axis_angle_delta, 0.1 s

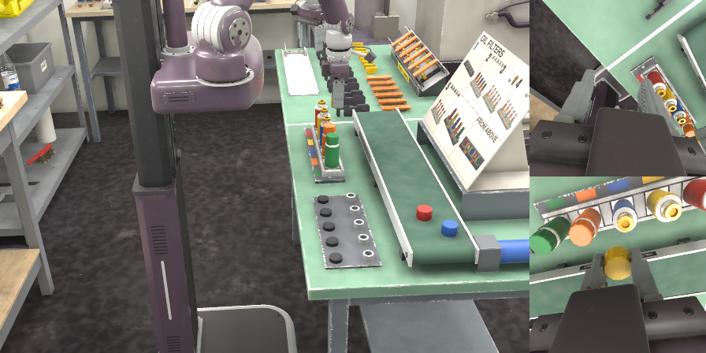R 363 109 1035, -1 -1 -100, 7 100 -1, 32. L 321 410 1111, 1 1 -100, 64 -77 0, 57. Base. Camera 112 -1519 1683, 2 88 -47, 100 -4 -4

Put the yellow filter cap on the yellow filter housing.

right position: -1.6 4.9 0.4; rotation: 0.01 0.02 1.00 24.7; gripper: 2.3
left position: 0.0 0.0 0.0
base: 0.0 0.0 0.0
